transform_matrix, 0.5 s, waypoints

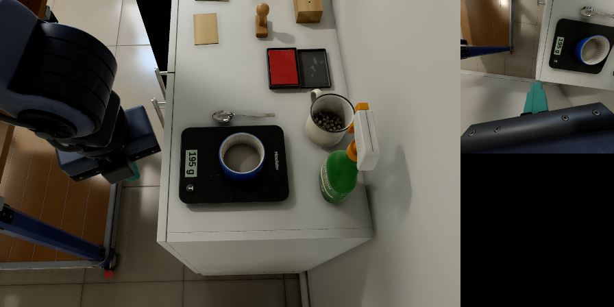R 269 597 199, 0 -1 -100, -36 93 -1, 0. Camera 454 748 679, -40 -1 -92, 2 100 -2
matrix: -0.932 -0.362 0.001 0.269 -0.362 0.932 -0.006 0.597 0.001 -0.006 -1.000 0.199; gripper: 0.000

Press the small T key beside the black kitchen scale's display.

matrix: -0.751 -0.660 -0.001 0.232 -0.660 0.751 -0.004 0.662 0.003 -0.002 -1.000 0.126
